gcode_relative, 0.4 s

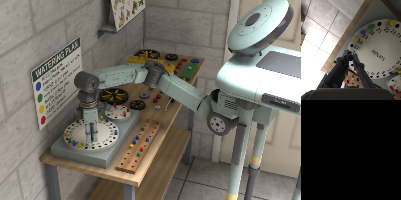R 635 350 117, -1 -1 -100, 76 -65 -1, 10. Base. Camera -244 1309 1045, 46 -73 -51, -84 -54 2

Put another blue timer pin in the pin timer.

G91 G1 X12.1 Y10.7 Z-13.0 A0.0 B0.0 C0.0 S0.0
